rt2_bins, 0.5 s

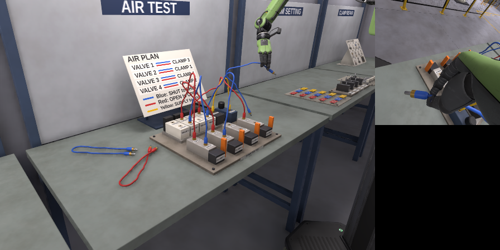R 406 -360 1123, -10 -4 -99, 12 99 -5, 0, tips 20 39 125, 21 57 126, 6 32 89, -10 43 110. Base. Camera 696 978 1361, 8 -92 -39, -100 -9 0

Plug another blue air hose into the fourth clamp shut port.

0 126 129 120 130 107 131 255 128 128 128 128 128 128 128 128 128 128 128 128 128 128 128
